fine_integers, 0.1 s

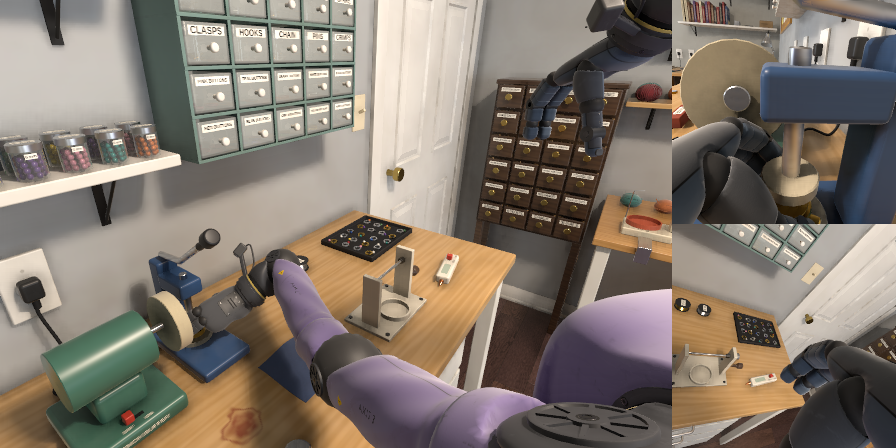R 408 68 1284, 0 0 -100, 100 0 0, 83, tips 17 -11 104, 26 92 107, 7 92 107. L 592 600 907, 30 65 -70, 84 -52 -13, 34, tips 19 -13 106, 26 -63 107, 7 -63 107. Camera -20 408 1377, 90 -12 -41, -14 -99 0
40793,6832,128449,-22215,-22209,26,8260,1667,-1074,10425,2632,9174,10657,718,9174,10657,59219,60030,90734,-22363,-11726,-8374,3379,1878,-1349,10556,2632,-6285,10672,718,-6291,10673

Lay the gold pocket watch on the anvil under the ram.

40820,6873,128432,-22214,-22208,17,8260,1667,-1074,10425,2632,9174,10657,718,9174,10657,59267,60076,90533,-22394,-11715,-8369,1932,1801,-2312,10415,2632,-5535,10480,718,-5940,10582
